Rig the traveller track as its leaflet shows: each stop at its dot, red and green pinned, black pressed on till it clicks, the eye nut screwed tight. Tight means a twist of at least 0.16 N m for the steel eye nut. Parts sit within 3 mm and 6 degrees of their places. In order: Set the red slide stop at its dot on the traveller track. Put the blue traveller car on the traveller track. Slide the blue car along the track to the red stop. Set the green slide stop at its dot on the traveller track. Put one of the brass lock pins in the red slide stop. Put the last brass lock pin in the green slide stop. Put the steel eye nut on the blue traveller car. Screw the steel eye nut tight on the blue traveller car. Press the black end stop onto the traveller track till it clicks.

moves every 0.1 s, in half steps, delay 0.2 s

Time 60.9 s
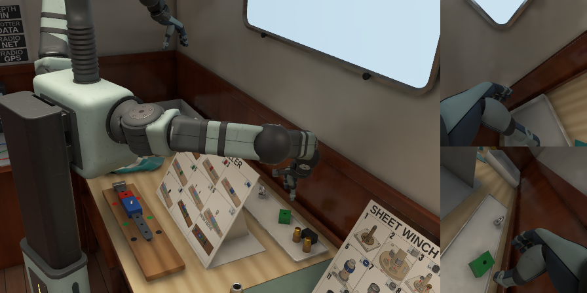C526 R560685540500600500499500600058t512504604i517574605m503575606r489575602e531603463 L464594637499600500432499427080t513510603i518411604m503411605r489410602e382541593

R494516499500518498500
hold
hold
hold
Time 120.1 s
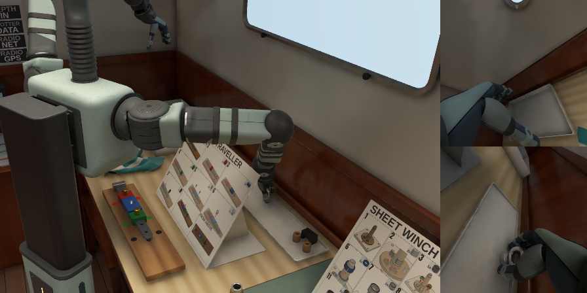C526 R546704566521598500504499600035t512516605i518563605m503563605r490564602e537607491 L449594642499600500441499419080t513510603i518411604m503411605r489410602e372541590

R498502499
R498502499
R498498499
hold
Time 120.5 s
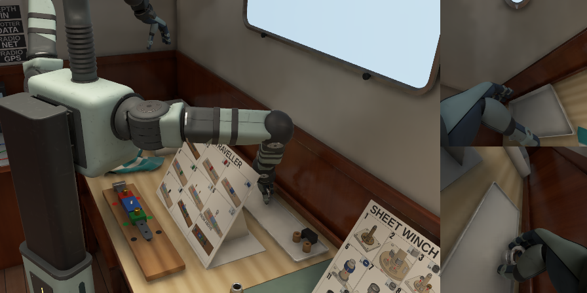C526 R546705566521598500504499600035t512516605i518563605m503563605r490564602e537607492 L449594642499600500441499419080t513510603i518411604m503411605r489410602e372541590

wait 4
Rt500503500
R499498498t500506500i500497500m500496500r500496500
Rt500507500i500493500m500493500r500493500
Rt500506500i500490500m500490500r500490500
Rt500505500i500495500m500495500r500495500
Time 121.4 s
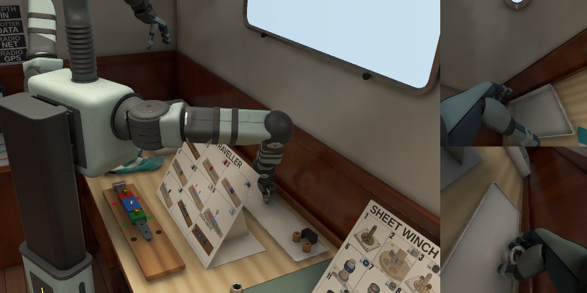C526 R546705566521598500504499600033t512518605i518563605m503563605r490563602e537607492 L449594642499600500441499419080t513510603i518411604m503411605r489410602e372541590

Rt500504500i500495500m500496500r500495500
Rt501506498i500497499m500499499r500495500
Rt502516494i499491497m501497498
Rt503523490i499487495m501495497
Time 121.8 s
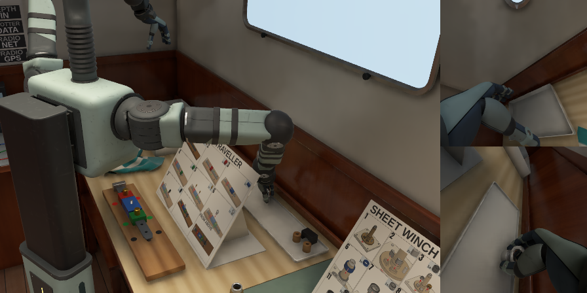C526 R546705566521598500504499600019t512523605i518556605m503555605r490555602e537607491 L449594642499600500441499419080t513510603i518411604m503411605r489410602e372541590

Rt502522492
Rt502521492i500485495m500494498
Ri500484495
R498496501
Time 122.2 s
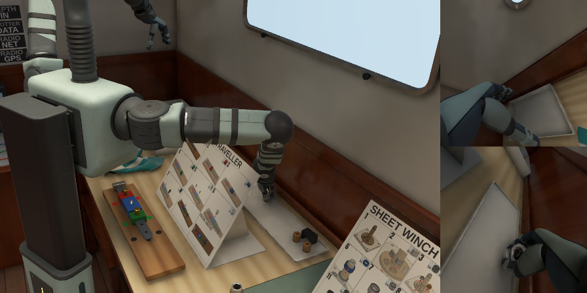C526 R546705566521598500504499600015t513527603i517556605m504554604r490551602e537607491 L449594642499600500441499419080t513510603i518411604m503411605r489410602e372541590

R498494501
R498490501t503519492i498485495
R498488499
Rt503517493i499487495m500495498
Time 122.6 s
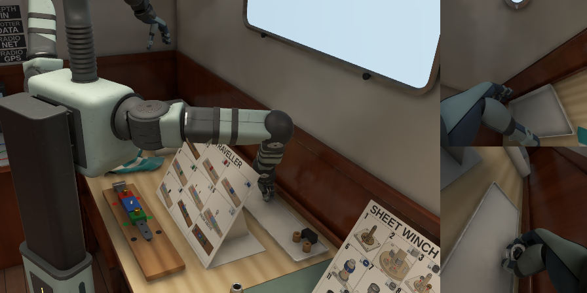C526 R546705566521598500504499600015t512527604i519555605m503554604r490551602e537607492 L449594642499600500441499419080t513510603i518411604m503411605r489410602e372541590

Rt502517494
hold
R498496499t502518493i499486495
R498492499t503520492i498485495m501495498
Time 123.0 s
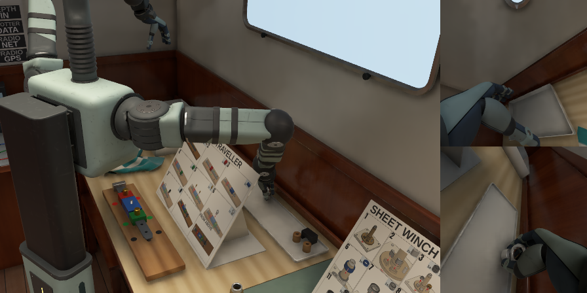C526 R546703566521598500504499600015t513527603i518556605m503554604r490551602e537607491 L449594642499600500441499419080t513510603i518411604m503411605r489410602e372541590

R498476499500498500500t503522492i498484495m501493498r500499500
R498454499500494500500
R506422502500480500500
R514398504500466500500t502520492
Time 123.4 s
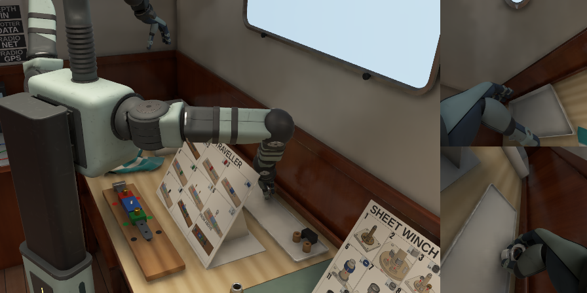C526 R546702566521598500504499600015t513527603i517556605m503553604r490550602e537605490 L449594643499600500441499419080t513510603i518411604m503411605r489410602e372541590

R515384504500466500500t502518494i500486496m500494498
R511382505498474499500t501516494i500488496m500495498e491458473
R505380503498486499500t501514495m500496498e489460478
R501378502500494500500t501512496i500490497
